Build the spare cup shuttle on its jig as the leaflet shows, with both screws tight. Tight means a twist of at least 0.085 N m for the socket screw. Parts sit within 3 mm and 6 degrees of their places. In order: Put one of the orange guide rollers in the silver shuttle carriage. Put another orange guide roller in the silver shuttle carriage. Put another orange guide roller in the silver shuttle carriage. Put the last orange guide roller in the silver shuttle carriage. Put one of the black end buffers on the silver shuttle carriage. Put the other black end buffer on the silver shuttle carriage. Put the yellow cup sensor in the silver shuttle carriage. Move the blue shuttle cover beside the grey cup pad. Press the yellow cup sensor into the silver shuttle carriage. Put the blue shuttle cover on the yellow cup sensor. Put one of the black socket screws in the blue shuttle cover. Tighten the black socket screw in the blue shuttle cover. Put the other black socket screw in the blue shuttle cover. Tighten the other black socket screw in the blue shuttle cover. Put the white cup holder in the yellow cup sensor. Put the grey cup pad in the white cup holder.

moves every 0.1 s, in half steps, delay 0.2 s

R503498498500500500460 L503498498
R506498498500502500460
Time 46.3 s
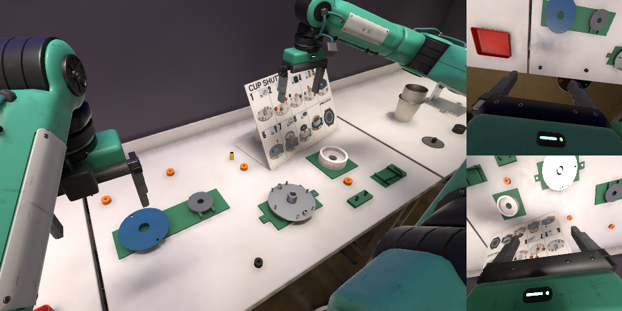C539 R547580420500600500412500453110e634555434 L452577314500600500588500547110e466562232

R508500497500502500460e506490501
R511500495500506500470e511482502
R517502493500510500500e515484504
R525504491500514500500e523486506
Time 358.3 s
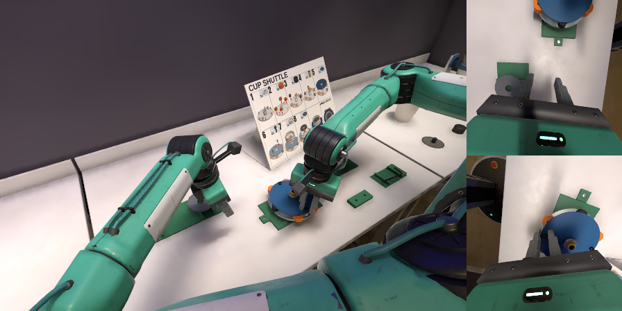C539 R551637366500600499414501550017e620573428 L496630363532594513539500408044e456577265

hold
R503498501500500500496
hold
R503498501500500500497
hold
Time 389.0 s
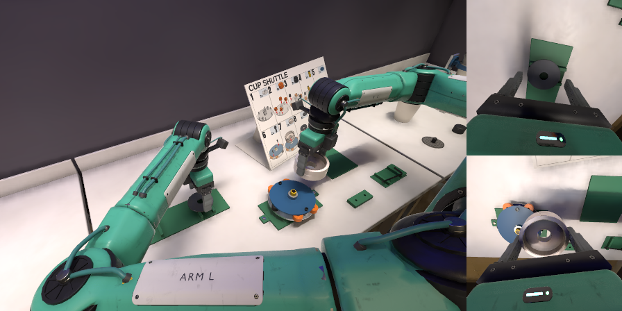C539 R557620392500600500573500568093e637577433 L476640378501600500551499414089e456583287

R465518458
R480530473
R490536485
R497532495
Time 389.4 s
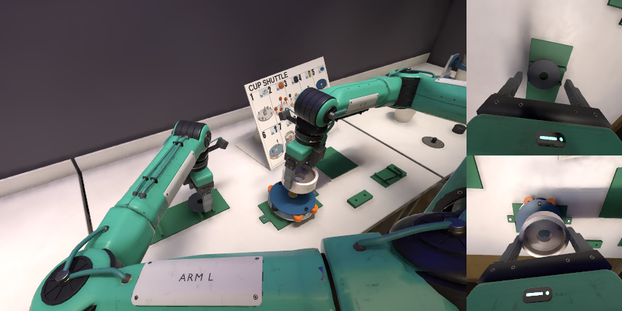C539 R546621381500600500573500568093e624579428 L476640378501600500551499414089e456583287

R501526497
R503516498
R502510499
hold
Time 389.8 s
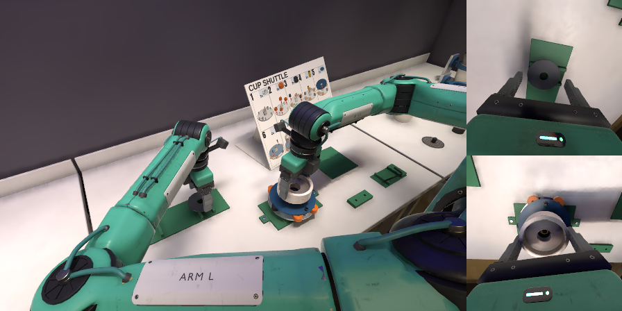C539 R544629378500600500573500568093e622582427 L477640378501600500551499414089e456583287

hold
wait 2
R504498502
hold
hold
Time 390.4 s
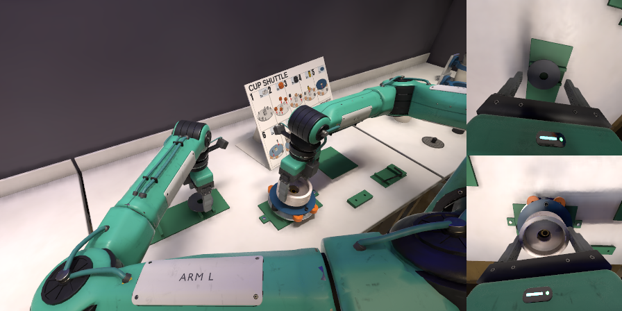C539 R543631378500600500573500568093e622583427 L476640378501600500551499414089e456583287

R503498501
R503500501
R503502501
R503502498
R503502498
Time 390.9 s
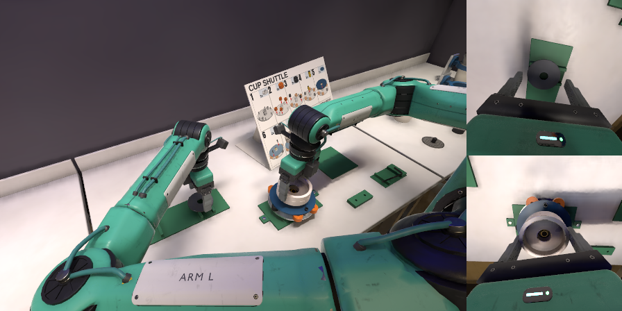C539 R544631379500600500573500568093e623583427 L476640378501600500551499414089e456583287

R503502501
R503502501
R503502501
R503504501
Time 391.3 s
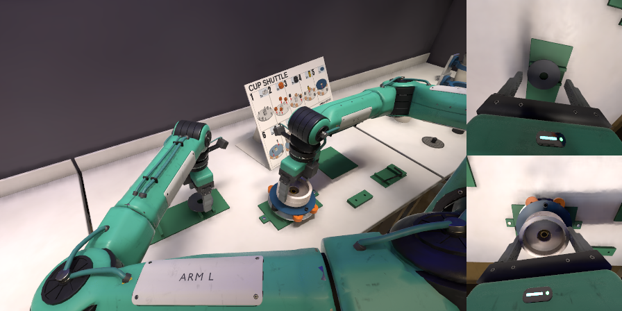C539 R544632379500600500573500568093e623584427 L476640378501600500551499414089e456583287

R503504501
R503504501
R503506501
R503508501
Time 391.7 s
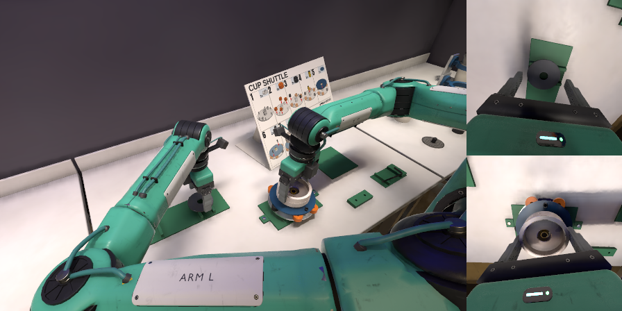C539 R544633379500600500573500568093e623584427 L477640378501600500551499414089e456583287

R503508501
R503508501
R502510499
hold
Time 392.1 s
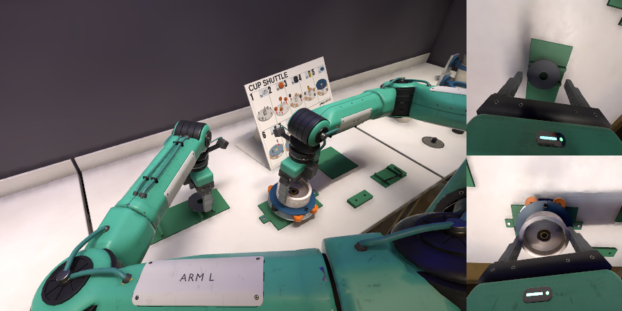C539 R544633379500600500573500568093e623584427 L477639378501600500551500414089e456583287

hold
R502510499
R502512499
R503514501
R503514501
R503512501
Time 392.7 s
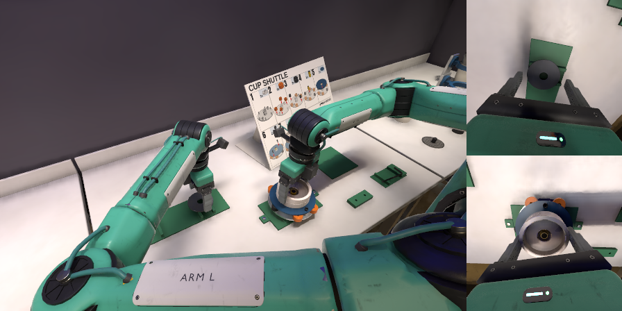C539 R544633379500600500573500568093e623584426 L477639378501600500551500414089e456583287

R503512501
hold
R503512501
hold
R503514501
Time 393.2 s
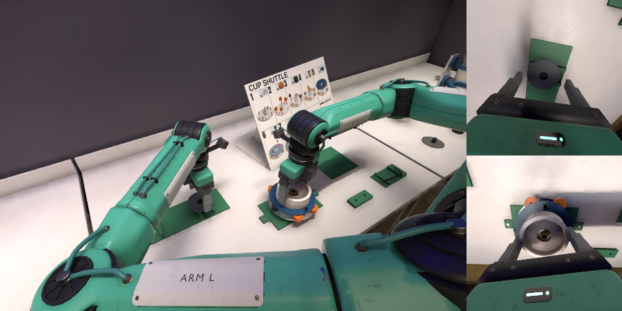C539 R544634379500600500573500568093e623585426 L477639378501600500551500414089e456583287

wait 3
R503512501
R503508501
R503506501
R503502501
R503500501
R503498501
hold
R504496499
hold
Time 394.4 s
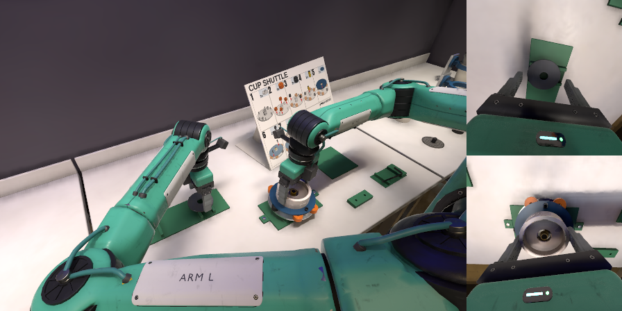C539 R544634379500600500573500568093e623585426 L476640378501600500551499414089e456583287

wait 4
R502498499500500500517
hold
hold
hold
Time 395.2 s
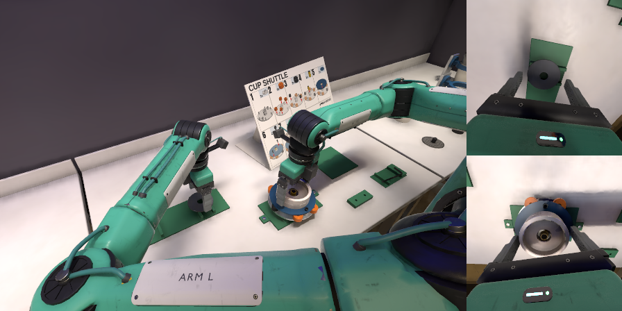C539 R544634379500600500573500568108e623585427 L476639378501600500551499414089e456583287

hold
R504498499
R504494499
R503490501
R502478499 L503500501
R502464499
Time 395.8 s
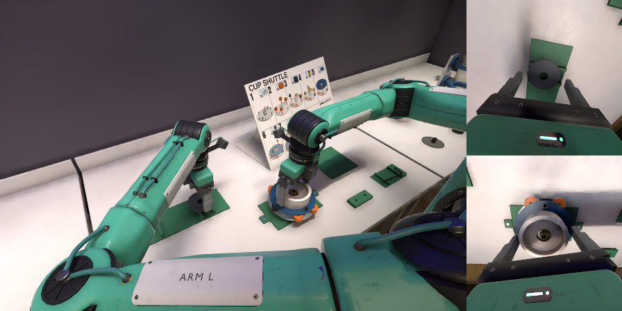C539 R544634379500600500573500568110e623585427 L476640378501600500551499414089e456583287

R506448498 L502500499
R513434501 L502500499
R531436511 L502502499
R558448526 L504502499
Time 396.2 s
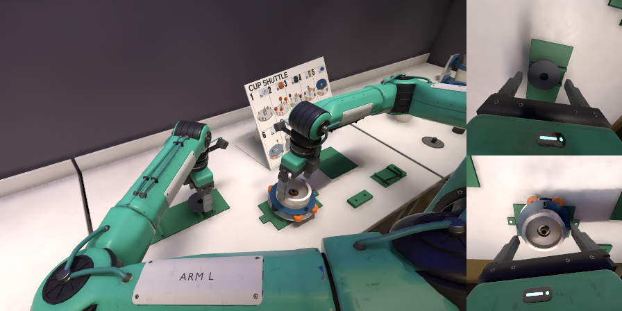C539 R544627379500600500573500568110e623581427 L476640378501600500551499414089e456583287

R579466536 L504502499
R591482540 L504502499
R591492540 L502504499
R590492539 L502504499
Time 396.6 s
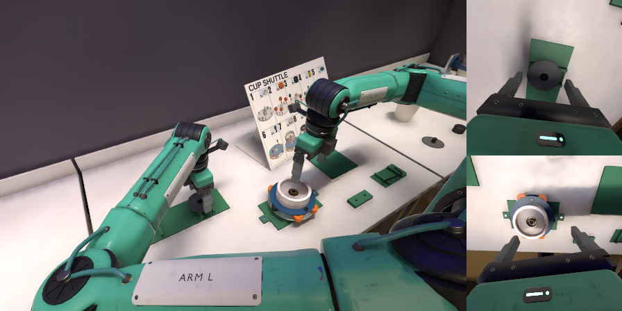C539 R554616384500600500573500568110e632576432 L477641378501600500551499414089e457583288

R589492540 L501504497
R591492540 L502504499
R594492541
R597490541 L504502499
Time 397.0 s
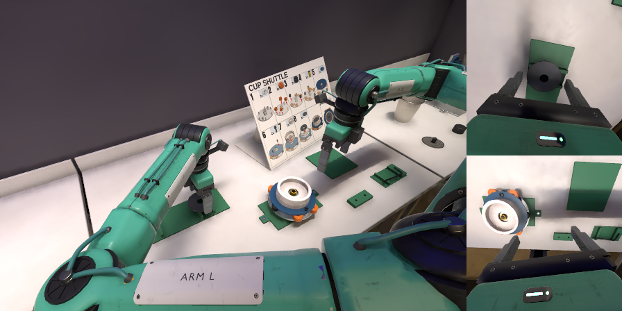C539 R573614392499600500573500568110e653575437 L476642378501600500551499414089e457584287

R590490539 L503502498
R580492534e596484489 L502502499
R566492528 L502502499
R554494524 L502502499
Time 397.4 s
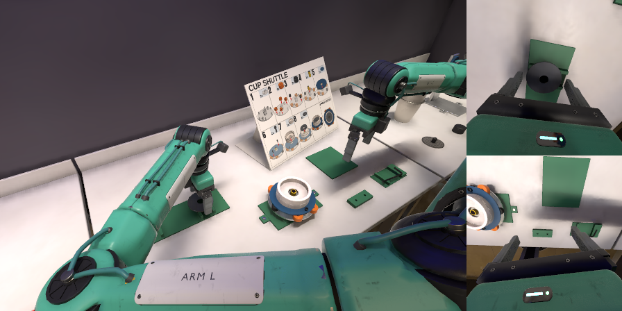C539 R592613401499600500573500568110e677574437 L477643378501600500551499414089e457584287

R542496516
R527498508
R514498503
hold
